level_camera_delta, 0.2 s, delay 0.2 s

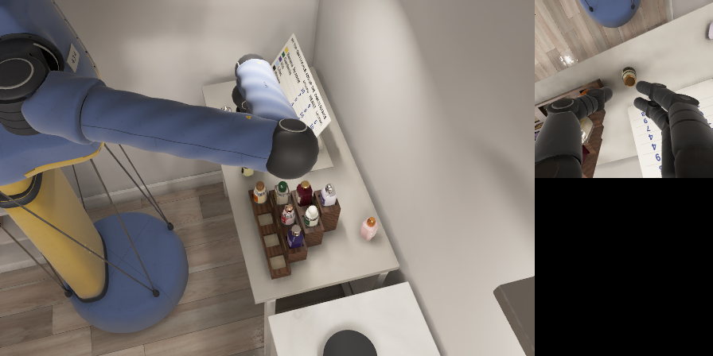R -53 1310 976, 0 100 -1, 19 1 98, 37, tips 0 -30 177, 15 29 178, -15 29 178. Base. Camera 1456, 1 83 55, 100 -1 0

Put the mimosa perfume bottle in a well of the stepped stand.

R497539509500504500499t500500500i500500500m500500500 B500500500
